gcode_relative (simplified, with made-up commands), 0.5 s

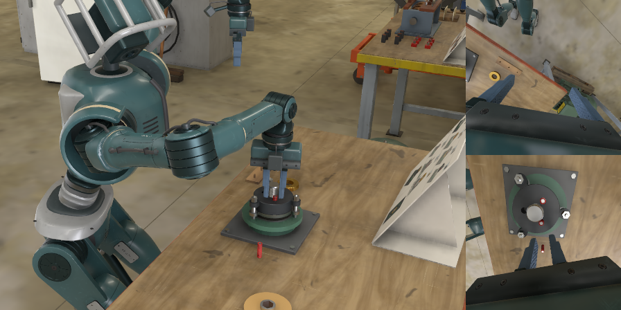R 429 -177 127, -1 0 -100, 100 -8 -1, 24. L 325 328 295, 0 0 -100, 0 100 0, 110. Base. Camera 371 -1418 822, -3 90 -44, 100 4 2

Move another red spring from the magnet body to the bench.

T1 G91 G1 X21.8 Y61.6 Z4.8 A-0.2 B0.0 C-41.4 S23.8
